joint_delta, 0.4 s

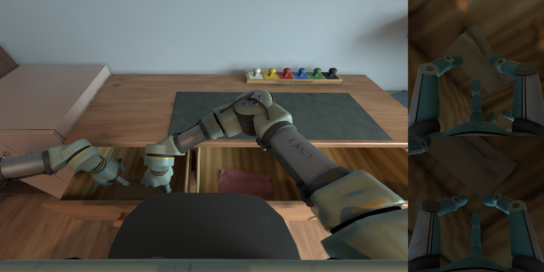R joints 82 -10 -115 94 -126 65 -12, 356 183 741, 5 24 -97, 29 -93 -21, 33, tips 0 -27 145, 20 12 145, -21 12 145. L joints 69 70 -101 120 -141 72 38, 384 354 730, 15 -2 -99, 99 -1 15, 55, tips 0 36 147, 31 -18 147, -31 -18 147. Torso joints 320. Base. Head 0 50. Camera 102 3 1350, 63 0 -77, 0 -100 0

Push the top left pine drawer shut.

R505501501506499502501509t500498502i505503502m495503502 L505503501505508511495501t500500500i501499500m500499500 B500500500
